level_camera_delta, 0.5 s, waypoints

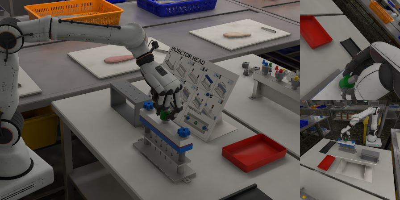R 83 755 1357, 0 100 -1, 81 -1 -58, 24, tips 20 43 176, 35 88 177, 9 89 177, -15 61 79, -31 59 72. Base. Camera 1811, 2 46 89, 100 -4 0

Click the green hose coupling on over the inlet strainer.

R500500500500464499485t503527492i497487496m499485494r500500500l501500500 B500501500
